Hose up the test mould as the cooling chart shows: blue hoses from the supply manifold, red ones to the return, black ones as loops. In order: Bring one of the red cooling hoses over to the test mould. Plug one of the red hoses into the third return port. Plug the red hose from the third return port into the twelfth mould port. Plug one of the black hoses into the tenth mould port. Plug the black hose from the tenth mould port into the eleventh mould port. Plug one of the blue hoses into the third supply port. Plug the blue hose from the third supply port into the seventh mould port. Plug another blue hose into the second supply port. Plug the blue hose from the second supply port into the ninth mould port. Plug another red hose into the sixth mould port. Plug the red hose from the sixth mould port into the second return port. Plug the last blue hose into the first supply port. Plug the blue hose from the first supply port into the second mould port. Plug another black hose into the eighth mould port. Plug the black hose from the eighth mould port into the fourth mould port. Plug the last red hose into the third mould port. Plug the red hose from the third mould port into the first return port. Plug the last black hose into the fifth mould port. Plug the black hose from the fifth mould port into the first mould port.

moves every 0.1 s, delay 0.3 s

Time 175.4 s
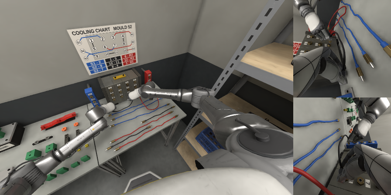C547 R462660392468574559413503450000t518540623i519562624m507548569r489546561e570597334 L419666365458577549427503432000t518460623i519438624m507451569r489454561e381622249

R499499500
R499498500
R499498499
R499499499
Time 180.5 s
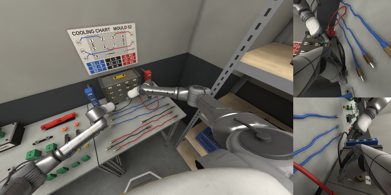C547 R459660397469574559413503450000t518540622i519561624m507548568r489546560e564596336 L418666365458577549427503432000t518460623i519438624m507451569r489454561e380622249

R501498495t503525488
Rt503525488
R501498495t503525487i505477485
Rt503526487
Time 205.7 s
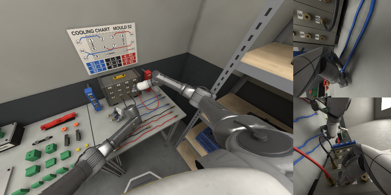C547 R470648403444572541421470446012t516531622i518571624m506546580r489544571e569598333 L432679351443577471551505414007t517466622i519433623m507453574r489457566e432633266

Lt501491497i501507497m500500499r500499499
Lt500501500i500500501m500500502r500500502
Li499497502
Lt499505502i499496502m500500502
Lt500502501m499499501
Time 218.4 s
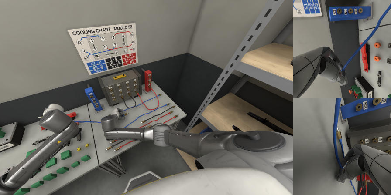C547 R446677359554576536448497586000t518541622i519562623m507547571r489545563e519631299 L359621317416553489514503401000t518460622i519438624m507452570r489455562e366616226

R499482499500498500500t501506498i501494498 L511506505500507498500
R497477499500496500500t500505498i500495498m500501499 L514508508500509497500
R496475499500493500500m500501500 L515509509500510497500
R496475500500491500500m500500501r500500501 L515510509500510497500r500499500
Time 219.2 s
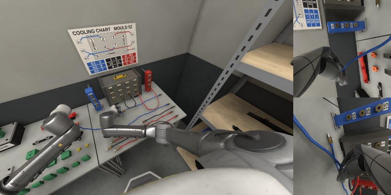C547 R443665359550576541439497579000t518541623i519563624m507548569r489546561e521630301 L367627322418557504497502400000t518460622i519438624m507452570r489454562e366617224

R498485502501487501500t501506498i501494497m500501499r500500499e514495513 L515509508500510496500t500493498i501507497
R499489503501487501500 L515508508500510496500t501492497i502508496m500499499
R500492504501487502500t501508497i501493497 L515509509500510497500t501491496i502510495
R500493504501487502500t501506498i501494498 L515509510500510497500t501490496i502511495
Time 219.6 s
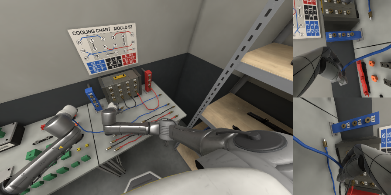C547 R441657360541576550426496567000t518540622i519562624m507548569r489546561e526629305 L372632326422561515483502401000t518460623i519438624m507452569r489454561e366617222

R501494504501487502500m500500501 L515510510499510497500t501489496
R502494504501487501500t501508497i501493497 L514509509499510497500t501489496
R502494505501487501500t501509497i501492496m501500500 L513510509499511497500t501488495i502511494
R502493505501487502500t501510496i502491495m500500499 L513510510499511498500t501488495
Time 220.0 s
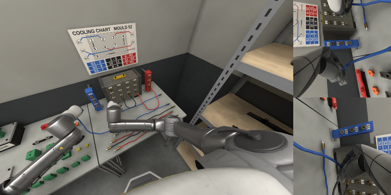C547 R440654362530576558415493552000t518540623i519562624m507549568r489546561e533627310 L378636331428564525470503405000t518460622i519438624m507451568r489454561e366617221

R502494505501487502500t501511496i502490495r500501500 L513510510499510498500e495494505
R501494505501487502500t501512495i502489494e519489514 L514510510499510497500
R501494505501487502500t501512495 L514510510499510497500
R501494505501487502500t501512495 L514510510499511497500
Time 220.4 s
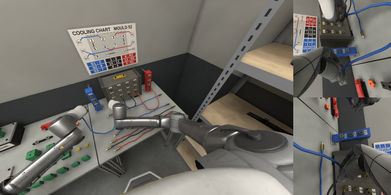C547 R440652364517575564407491535000t518541623i519562624m507549568r489546560e541625314 L383641336434567534456502410000t518460622i519438624m507451568r489454561e365616222

R502496505501487502500t501512496i502489495 L514509510499511497500
R502497506501487502500t501512496 L514509510498511497500
R502498506500487503500t501512495 L514509510498510498500
R503500507500487503500 L513509510499510498500
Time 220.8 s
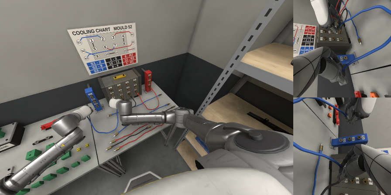C547 R439650366504574567402489518000t518541623i519562624m507549568r489547560e548621319 L389646340442570542444502418000t518460622i519438624m507451568r489454561e364614224

R504501507500487503500 L513509511499510497500
R504502507500486503500 L511510511499510497500
R503502507500486503500 L510511511498510498500
R503502508500487502500 L509511511498510499500
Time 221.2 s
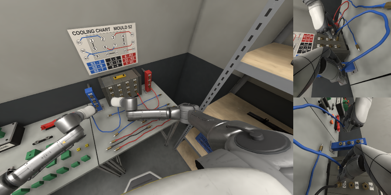C547 R439650369489573567401486499000t518541623i519562624m507549568r489547560e555617323 L394650345451573548432502426000t518460622i519438624m507451568r489454561e363612227

R503502508500487502500 L508511512499510499500
R503502508500487503500 L507511513499510498500
R503502506499488502500 L506509512499509498500
R502500505499490502500 L505507510499508499500
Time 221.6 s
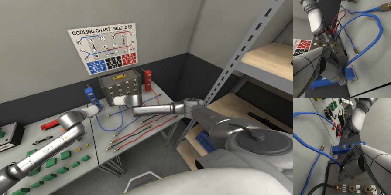C547 R439651372474572564403483481000t518541623i519562624m507549568r489547560e561610327 L398655350459575552423502437000t518460622i519438624m507451568r489454561e361609232

R502499504500493502500 L504506507499506499500
R502500502500495501500t501510496i502490495 L502504505500504499500
R501500501t501507497i501493497 L501502502500502500500t501490496i502510495
Rt501506498i501494498 Lt500493498i501507497r500499499
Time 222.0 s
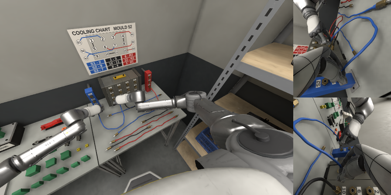C547 R439652374462572559408480466000t518541623i519562624m507549568r489547560e563602333 L400660355467576556416503446000t518460622i519438624m507451568r489454561e360605238

Rm500500501r500499501 Lt501495498i501506498
Rt501506498 Lm500501501r500500501
Ri501494497
hold
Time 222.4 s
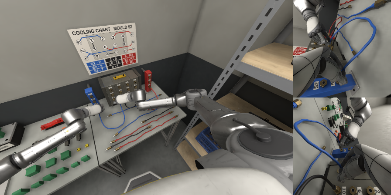C547 R439652375460571557410479463000t518541623i519562624m507549568r489547560e563599334 L400661357469576556414503449000t518460623i519438624m507451568r489453560e360603240

hold
hold
hold
R501499498
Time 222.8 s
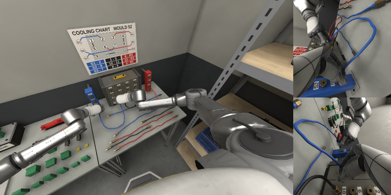C547 R439652375460571557410479463000t518541623i519562624m507549569r489546561e563599334 L400661357469576556414503448000t518460623i519439624m507452569r489453561e360603240

hold
hold
R500498499
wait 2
L501498499
L500498500501498501500
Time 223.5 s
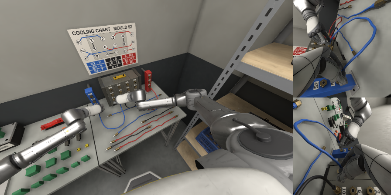C547 R439652375460571557410479463000t518541623i519562624m507549569r489546561e563599334 L400661357469576556414503448000t518460623i519439624m507452569r489453561e360603240

L500497501502497501500
Lt501493498i501506497m500500501
L500497500501499501500t501494498
Lr500501500
L501499499
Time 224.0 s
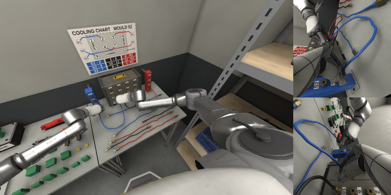C547 R439652375460571557410479463000t518541623i519562624m507549569r489546561e563599334 L400661357467576556415503447000t518460623i519439624m507452569r489453561e361605239

hold
hold
hold
hold
L500499500
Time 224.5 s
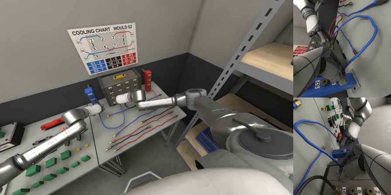C547 R439652375460571557410479463000t518541623i519562624m507549569r489546561e563599334 L400660357466575557416503446000t518460623i519439624m507452569r489454561e361606239

hold
L499499500
L499499501
L500498501
L501498501
L500498500
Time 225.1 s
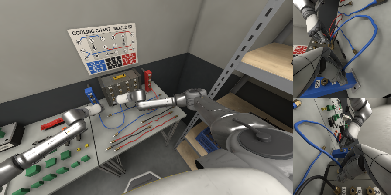C547 R439652375460571557410479463000t518541623i519562624m507549569r489546561e563599334 L399660357466575557416503446000t518460623i519439624m507452569r489454561e361606239

L500499500
L500499500
L500499501
L500498502
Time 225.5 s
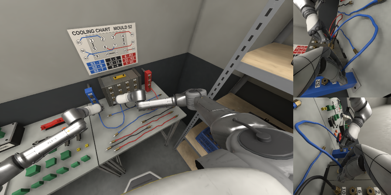C547 R439652375460571557410479463000t518541623i519562624m507549569r489546561e563599334 L399660358466575557416503446000t518460623i519439624m507452569r489454561e361605240

L500499502
L499499501
L499499501t501493498
L499499502i502507497m500500499r500499500
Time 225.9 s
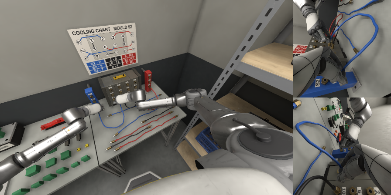C547 R439652375460571557410479463000t518541623i519562624m507549569r489546561e563599334 L399660359466575557416503446000t518460623i519439624m507452569r489454561e361605240

L501499499t501491497i502509496r500499499
Lt501490497m500499499
Lt501490496
Lt501490496
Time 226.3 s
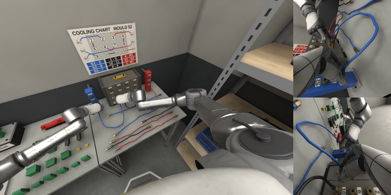C547 R439652375460571557410479463000t518541623i519562624m507549569r489546561e563599335 L398660360466575557416503446000t518460622i520439624m507452569r489454561e361605241

hold
hold
Lt501492497i501508496
Lt501493498i501507497
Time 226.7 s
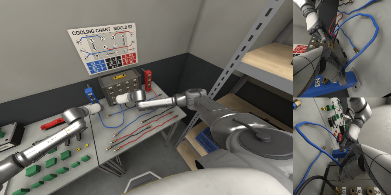C547 R439652375460571557410479463000t518541623i519562624m507549569r489546561e563599334 L398660359466575557416503446000t518460623i520439624m507451568r489453560e361605241

L501499500t501490496i501510495
Lt501488495i502512494
L500499501t501488495
L499499502t501488495
L499499502t501487495i502513494
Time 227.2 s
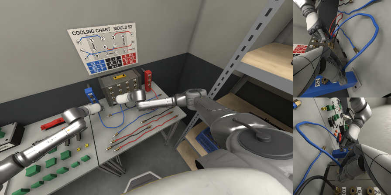C547 R439652375460571557410479463000t518541623i519562624m507549569r489546561e563599334 L398660359466575557416503446000t518460623i519439624m507451568r489453560e361605241

L499499503t502484494i502515492
L499499503t502482492i503517490
L499499504t502479491i504519489
L499499503t503477489i505521487
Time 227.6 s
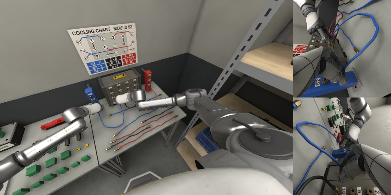C547 R439652375460571557410479463000t518541623i519562624m507549569r489546561e563599335 L398660360466575557416503446000t518460622i520439624m507451568r489453560e361604241

L498499503t503475488i505523485
L498499504t503475488
L498499504t503475488
L497499504t503475488
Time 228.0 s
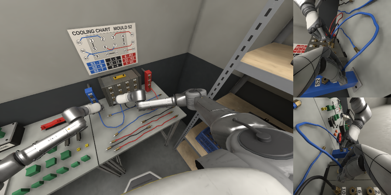C547 R439652375460571557410479463000t518541623i519562624m507549569r489546561e563599335 L398660361466575557416503446000t518460623i519439624m507451568r489453560e361604242

L497499505t503475488
L497499506t503475488
L497499506t503475488
L496499506t503475488
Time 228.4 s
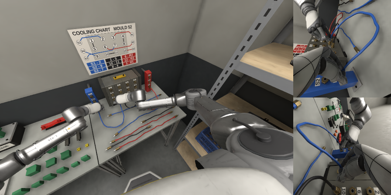C547 R439652375460571557410479463000t518541623i519562624m507549569r489546561e563599335 L397660361466575557416503446000t518460622i519439624m507451568r489453560e361604243

L496499507t503475488
L497499506t503475488
L497499505t503475488
Lt503475489
